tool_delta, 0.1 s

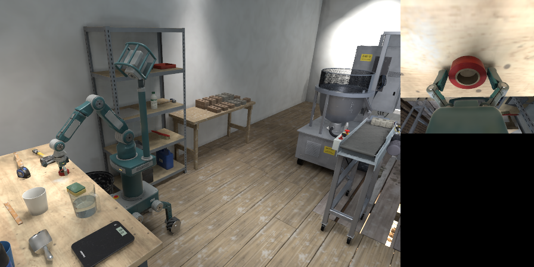R -880 859 1397, 0 100 1, -75 -1 67, 70. Base. Camera 1763, 0 38 93, 100 -1 0

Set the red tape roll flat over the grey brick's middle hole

R500501500500500500479
